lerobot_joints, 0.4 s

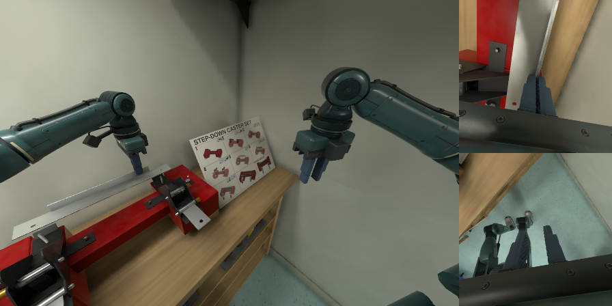R joints 91 69 -63 121 105 -113 55, 350 -299 270, 1 0 -100, 0 -100 0, 26. L joints 95 20 -83 59 89 -102 159, 585 158 214, -2 4 -100, 86 51 0, 3. Torso joints 427. Base. Head -15 31. Camera 116 -24 519, 83 -23 -52, -27 -96 0
{"right_j1.pos": 90.9, "right_j2.pos": 69.2, "right_j3.pos": -62.8, "right_j4.pos": 121.0, "right_j5.pos": 105.3, "right_j6.pos": -113.1, "right_j7.pos": 54.8, "right_grip.pos": 23, "left_j1.pos": 95.2, "left_j2.pos": 20.3, "left_j3.pos": -83.4, "left_j4.pos": 58.6, "left_j5.pos": 88.8, "left_j6.pos": -102.2, "left_j7.pos": 159.4, "left_grip.pos": 2, "t1.pos": 427.2, "forward.pos": 0.0, "left.pos": 0.0, "turn_left.pos": 0.0, "pan.pos": -15.4, "tilt.pos": 31.0}

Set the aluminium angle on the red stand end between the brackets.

{"right_j1.pos": 90.9, "right_j2.pos": 69.3, "right_j3.pos": -62.7, "right_j4.pos": 121.0, "right_j5.pos": 105.3, "right_j6.pos": -113.1, "right_j7.pos": 54.9, "right_grip.pos": 23, "left_j1.pos": 92.7, "left_j2.pos": 21.0, "left_j3.pos": -84.1, "left_j4.pos": 58.9, "left_j5.pos": 87.3, "left_j6.pos": -100.4, "left_j7.pos": 158.7, "left_grip.pos": 0, "t1.pos": 427.3, "forward.pos": -0.2, "left.pos": -0.1, "turn_left.pos": 0.0, "pan.pos": -15.4, "tilt.pos": 31.0}
